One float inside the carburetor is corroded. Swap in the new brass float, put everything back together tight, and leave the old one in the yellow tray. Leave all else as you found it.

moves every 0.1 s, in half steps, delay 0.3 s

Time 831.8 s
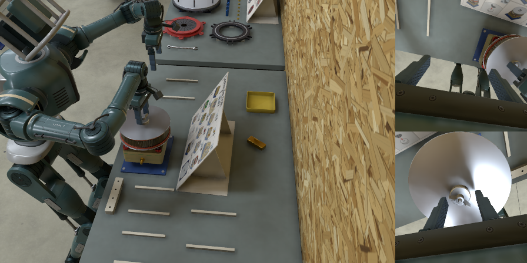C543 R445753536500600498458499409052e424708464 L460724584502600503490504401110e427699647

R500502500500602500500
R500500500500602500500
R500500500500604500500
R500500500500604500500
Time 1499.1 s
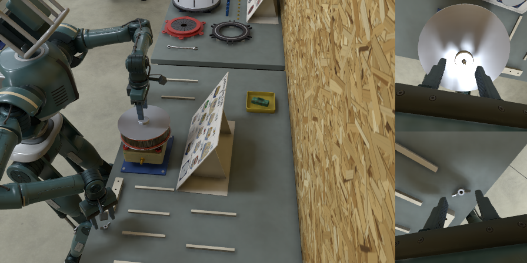C543 R417793448500600499419499442052e352716416 L449749536502600503490503401056e440702612

L493490579
L493492579
L493492579
L493494581
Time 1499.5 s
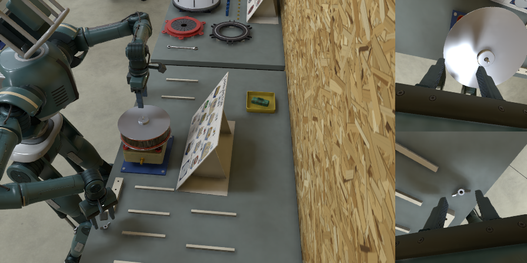C543 R417793448500600499419499442052e352716416 L448746550502600503490503401061e438701626

L493498579502500500504
L491504580502500500503
L491506580
L489506580
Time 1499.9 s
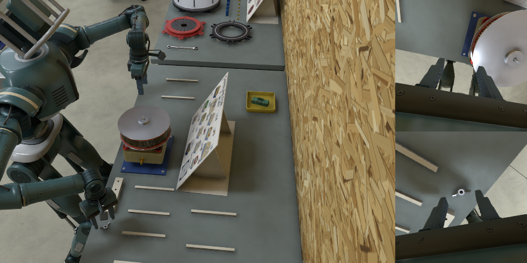C543 R417793448500600499419499442052e352716416 L446744568502600503490503401061e431702643

L489506580
L489506578500500502503e440506559
L489508578
L489508580
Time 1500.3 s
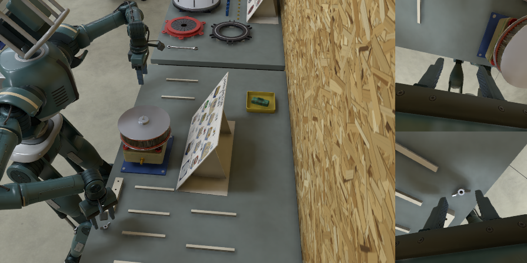C543 R417793448500600499419499442052e352716416 L444745586503600503490503401064e421705658

L491508580
L491506578502498500504
L490506570
L491506559
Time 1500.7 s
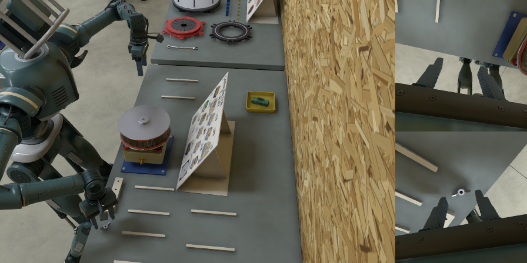C543 R417793448500600499419499442052e352716416 L441747603502600503490503401067e407708672

L495504543
L497502527
hold
L500500502
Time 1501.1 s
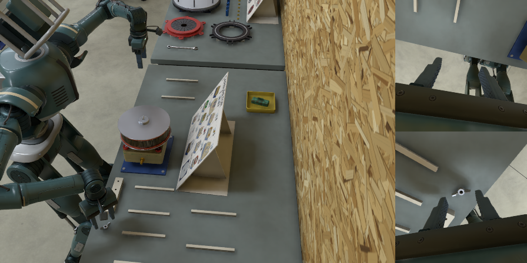C543 R417793448500600499419499442052e352716416 L439748619502600503491504401071e393710679

hold
hold
R500502500
R500504500
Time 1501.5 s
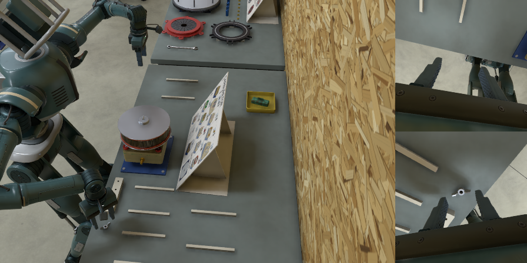C543 R417793448500600499419499442052e352716416 L439748622502600504491504401071e390711680

R500508498
R500512498
R500516500
R502518502
R502516500
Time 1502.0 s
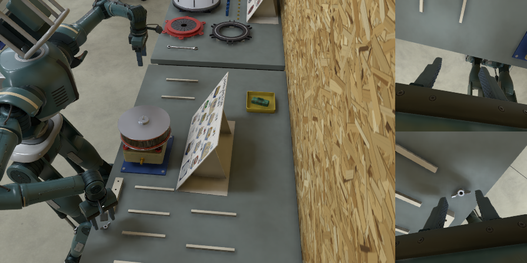C543 R417794447499600499419499442052e352716416 L439748622502600504491504401071e390711680

R500516498
R498516498
R500514500
R500508500
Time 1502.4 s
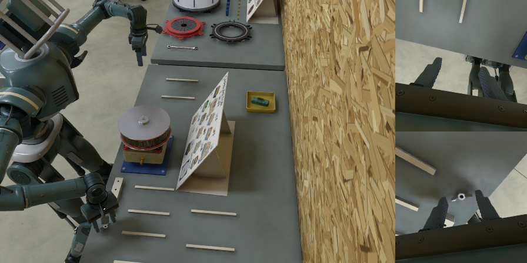C543 R417798447500600499419499442052e354717416 L439748622502600504491504401071e390711680

R500506500
hold
hold
R500500500500500500460
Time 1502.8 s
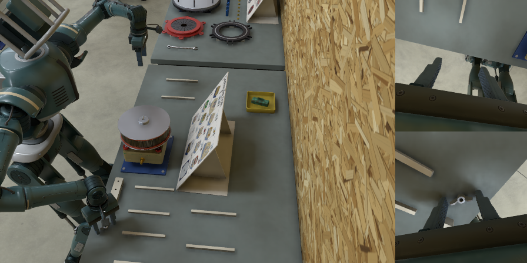C543 R417800447500600499419499442052e354718416 L439748622502600504491504401071e390711680

R500500500500500500460
R500500500500500500460
R500500500500500500490
R500500500500500500490
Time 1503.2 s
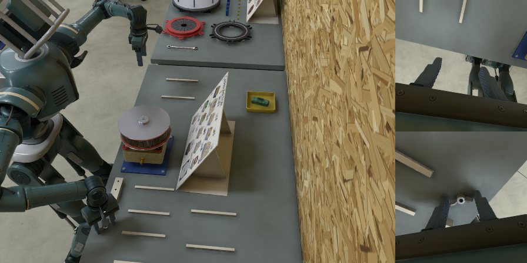C543 R417801447500600499419499442042e354718416 L439748622502600504491504401071e390711680

R500500500500500500490
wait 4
R500496500
R500494500
R500488500
R500484500
R500480500
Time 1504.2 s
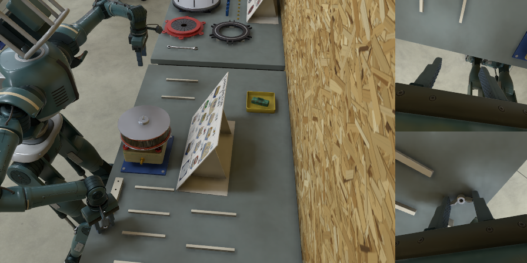C543 R417800447500600499419499442040e354718416 L439748622502600504491504401071e390711680

R500478500
R502474504500496500500
R503470508500492500500
R504464514500484500500
